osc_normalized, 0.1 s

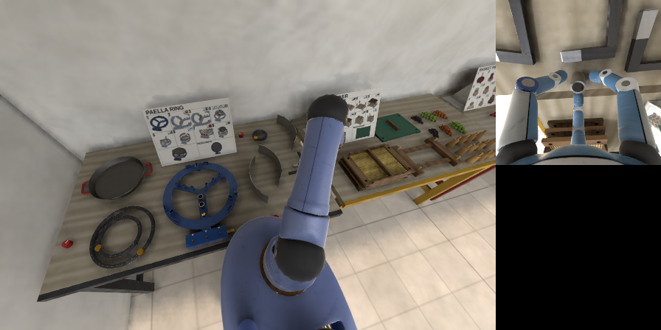R 422 -340 28, 0 0 -100, 83 -56 0, 40, tips 0 -28 147, 24 14 147, -24 14 147. Base. Camera 11 133 808, 57 -15 -81, -25 -97 0

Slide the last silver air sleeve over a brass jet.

[0.000, 0.000, 0.000, 0.000, 0.000, 0.000, 0.47, 0.000, 0.019, 0.000, -0.017, -0.006, -0.002, 0.016, -0.010, 0.000, 0.000, 0.000, 0.000]
